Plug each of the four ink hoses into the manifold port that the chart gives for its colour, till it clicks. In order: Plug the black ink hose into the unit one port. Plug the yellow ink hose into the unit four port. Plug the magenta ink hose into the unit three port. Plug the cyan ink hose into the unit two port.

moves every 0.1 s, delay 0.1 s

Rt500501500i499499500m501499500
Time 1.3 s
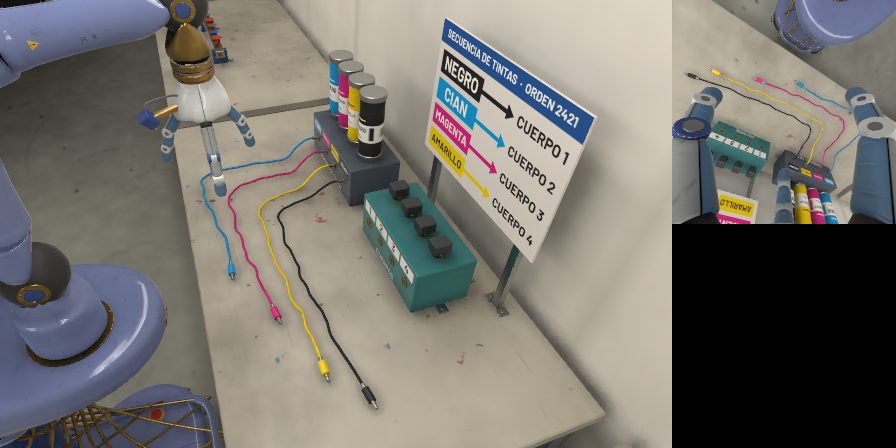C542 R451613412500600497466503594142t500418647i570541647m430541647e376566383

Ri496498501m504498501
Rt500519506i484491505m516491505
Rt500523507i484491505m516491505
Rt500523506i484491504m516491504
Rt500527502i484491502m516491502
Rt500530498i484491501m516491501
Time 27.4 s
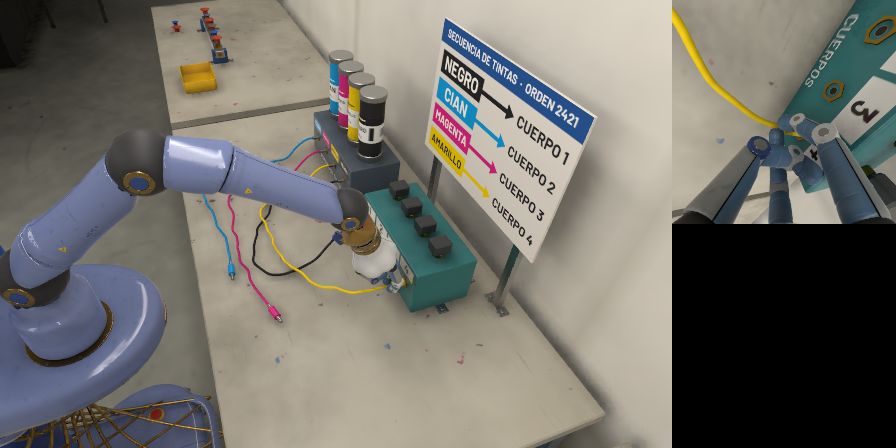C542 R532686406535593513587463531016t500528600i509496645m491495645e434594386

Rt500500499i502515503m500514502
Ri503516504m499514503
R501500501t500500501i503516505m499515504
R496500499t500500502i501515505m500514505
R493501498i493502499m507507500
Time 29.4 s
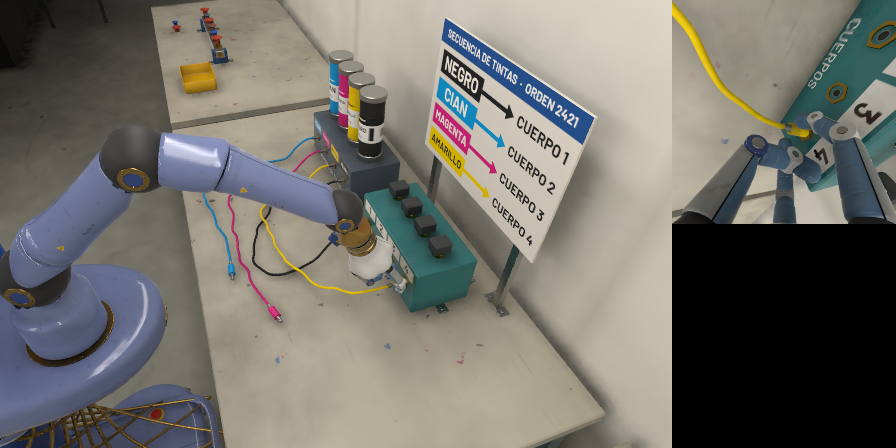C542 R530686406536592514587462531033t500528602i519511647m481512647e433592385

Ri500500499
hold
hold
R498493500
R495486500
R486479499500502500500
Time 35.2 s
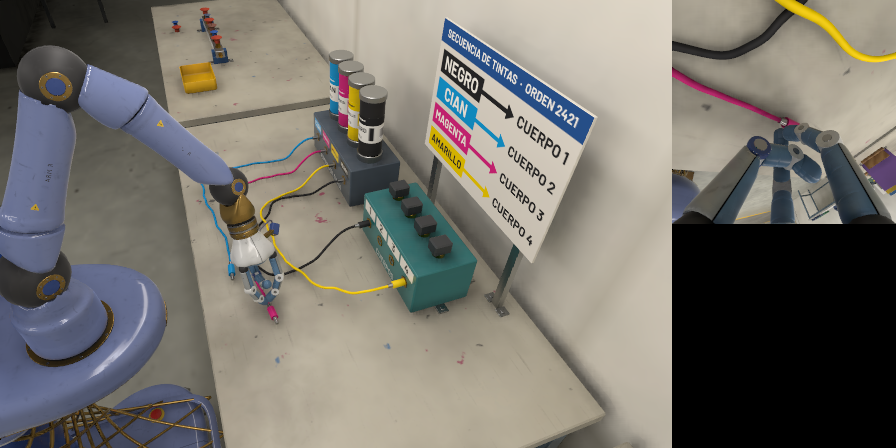C542 R467693404524592469554460426013t500528602i500507643m491501648e397576411

R502496500i506497503
hold
hold
Rt500500501i507503500m495506501
Rm495506500
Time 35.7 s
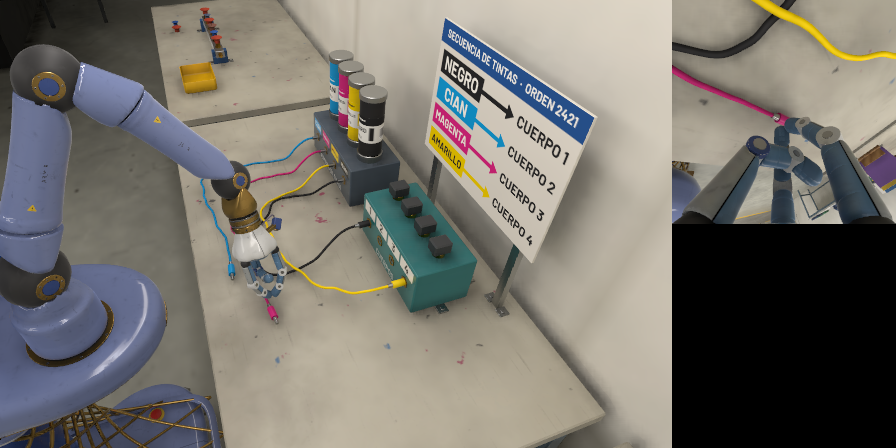C542 R467691404524592468554460426013t500528600i509505647m495501646e397575411

Rt500500502i507504500m494505501
Rt500500502i507504499m494504500
Rt500500501i506504500m494504500
Rt500500498m494504500
Rt500499497m492505500
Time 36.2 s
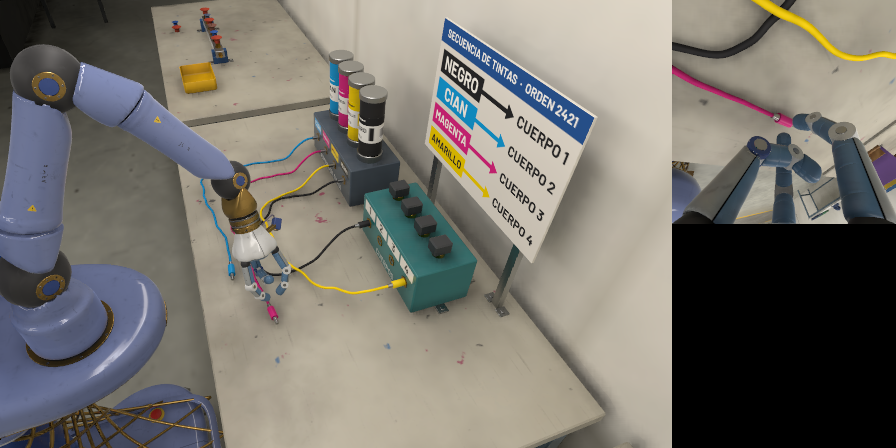C542 R467691404524592468554460426028t500528601i519511647m486508646e397575411

hold
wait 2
Rt500501501
hold
Rt500501502
R499502500500504500500t500500502
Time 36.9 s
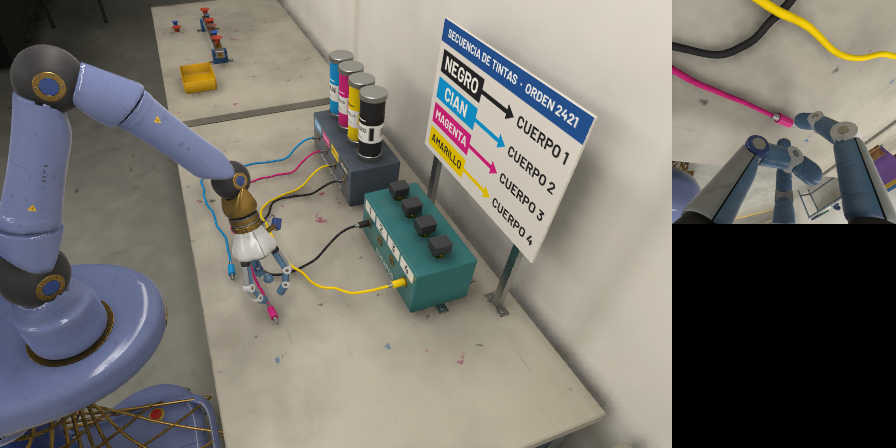C542 R467691404524592468554460426033t500528601i519511647m480511646e397575411

R497505500500508500500t500500502
R497508501500510500500
R497510500500510500500e509506507
R498512500500508500500
R499513500500505500500
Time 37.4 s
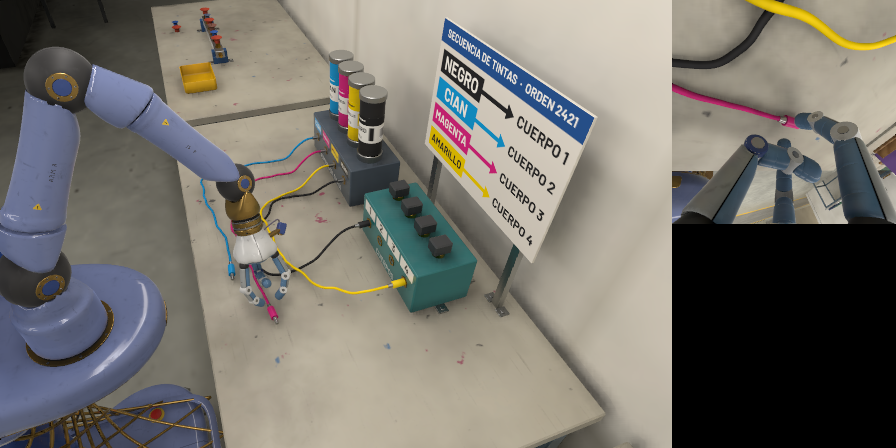C542 R466695404519592465543460419033t500528602i519512647m480511646e399577414

R499511500
R500508500500501500500
R500505500
R500504500
hold
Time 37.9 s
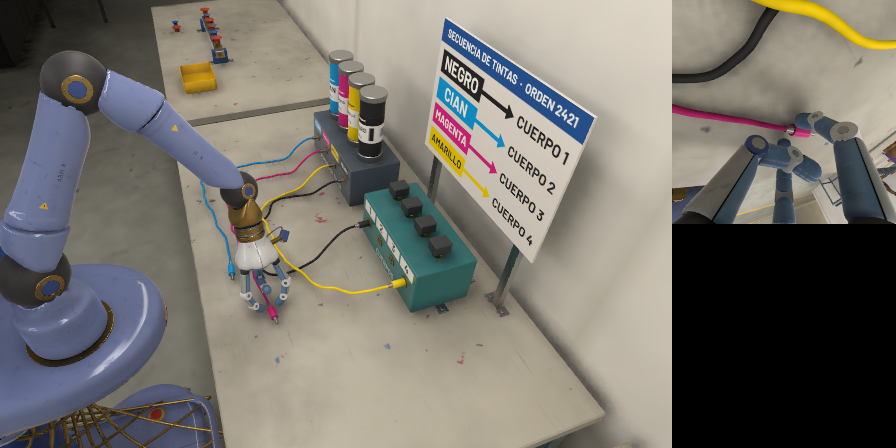C542 R466700404518592464540460418033t500528603i519512647m480511646e402580417

hold
hold
Ri493496501m507496501
Ri494496501
Ri494496501
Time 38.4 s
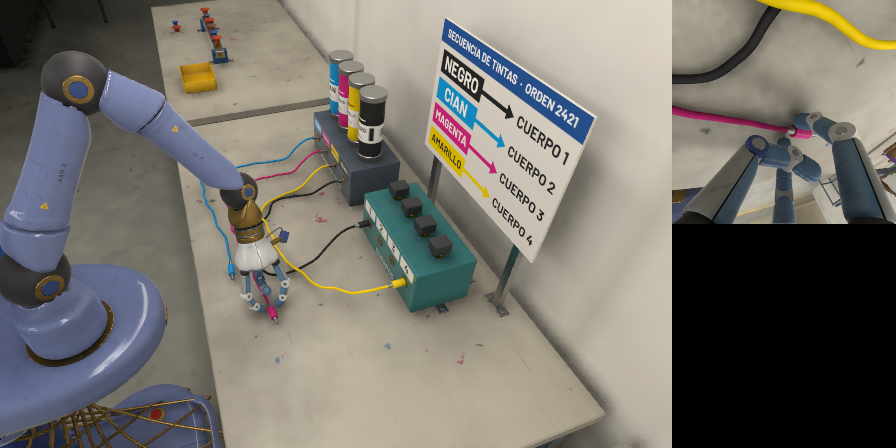C542 R466700404518592464540460418027t500528603i516509648m484509648e403580417

Ri492495499m508496500
Ri491495498m507496499
Ri491494497
Ri490493496m507496497
Ri489493495m510495496
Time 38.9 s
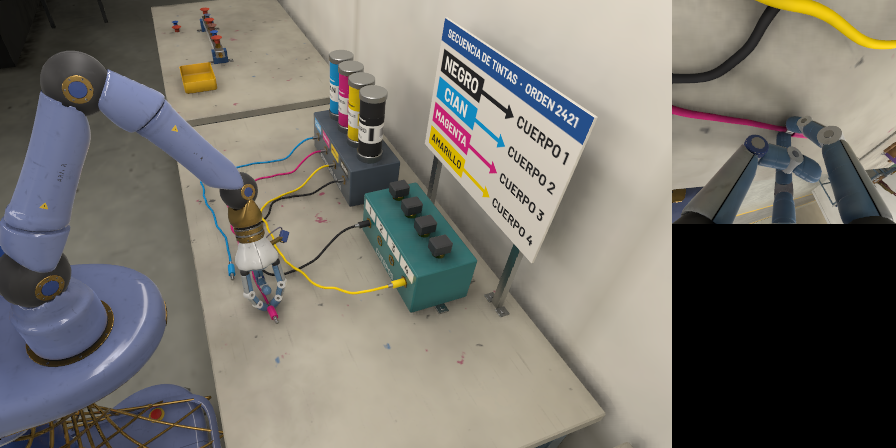C542 R466700404518592464540460418018t500528603i509505648m489505648e402580417

Ri487492493m513495495
Ri487493492m514496494
Ri487495492m516496491
Rt500500497i486496492m517497491
Ri485498492m518499491
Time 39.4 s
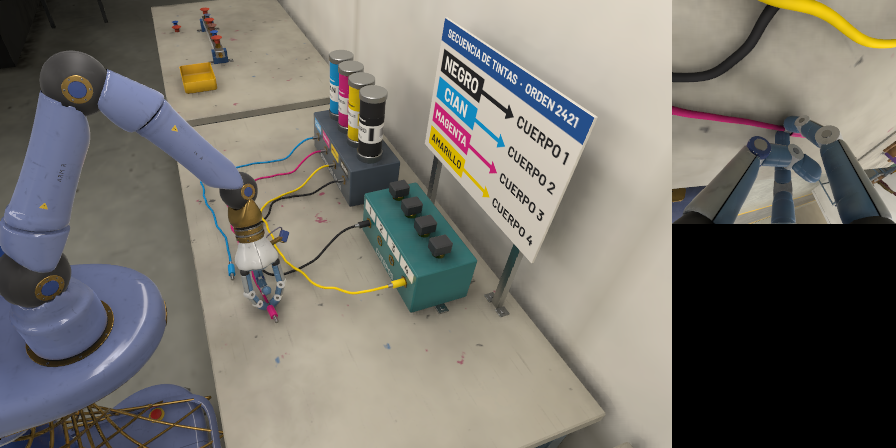C542 R466700404518592464540460418016t500528602i509503648m490503647e402580417

R500499500
R500496500
R501490500
R502484500
R504481500
